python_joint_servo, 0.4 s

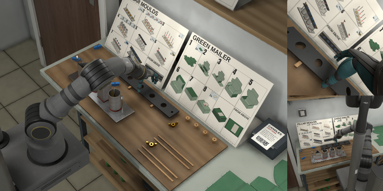R joints 31 47 46 99 -86 27 69, 588 50 61, 0 0 -100, 100 0 0, 76, tips 12 -5 105, 20 84 105, 6 83 106. Torso joints 577. Base. Camera -308 -939 1349, 47 53 -71, 75 -66 1
arm.servo_j([0.534, 0.821, 0.794, 1.728, -1.505, 0.473, 1.198])
arm.gripper.move(0.076)
arm.move_thumb(0.012, -0.005, 0.105)
arm.move_index(0.020, 0.084, 0.105)
arm.move_middle(0.006, 0.083, 0.106)
torso.move(0.577)
base.move(0.000, 0.000, 0.000)

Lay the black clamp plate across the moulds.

arm.servo_j([0.494, 0.856, 0.735, 1.728, -1.608, 0.446, 1.312])
arm.move_index(0.020, 0.084, 0.106)
